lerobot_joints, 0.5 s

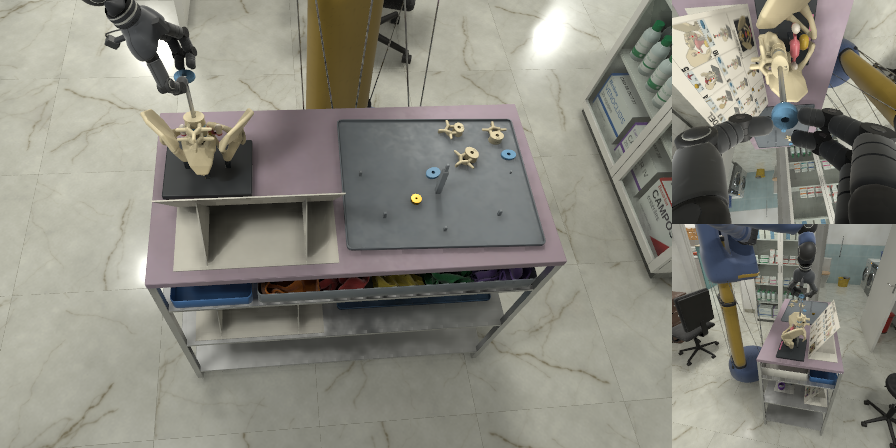R joints 71 130 -81 105 -76 36 -67, 183 -824 1271, 24 38 -89, -72 68 10, 24, tips 0 -24 159, 15 25 160, -15 20 159. Torso joints 946. Base. Camera 1012 -1221 2159, -34 38 -86, 67 74 6
{"j1.pos": 71.5, "j2.pos": 130.3, "j3.pos": -81.4, "j4.pos": 105.3, "j5.pos": -76.4, "j6.pos": 35.9, "j7.pos": -66.8, "grip.pos": 16, "thumb_x.pos": 0.0, "thumb_y.pos": -24.3, "thumb_z.pos": 159.4, "index_x.pos": 15.2, "index_y.pos": 24.8, "index_z.pos": 159.9, "middle_x.pos": -15.2, "middle_y.pos": 19.9, "middle_z.pos": 159.0, "t1.pos": 945.9, "forward.pos": 0.0, "left.pos": 0.0, "turn_left.pos": 0.0}

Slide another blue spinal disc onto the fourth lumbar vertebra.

{"j1.pos": 68.1, "j2.pos": 131.0, "j3.pos": -84.0, "j4.pos": 106.2, "j5.pos": -69.1, "j6.pos": 36.4, "j7.pos": -64.7, "grip.pos": 6, "thumb_x.pos": 0.0, "thumb_y.pos": -21.3, "thumb_z.pos": 157.7, "index_x.pos": 15.2, "index_y.pos": 19.8, "index_z.pos": 157.7, "middle_x.pos": -15.2, "middle_y.pos": 19.6, "middle_z.pos": 158.9, "t1.pos": 945.6, "forward.pos": 0.0, "left.pos": 0.0, "turn_left.pos": 0.0}
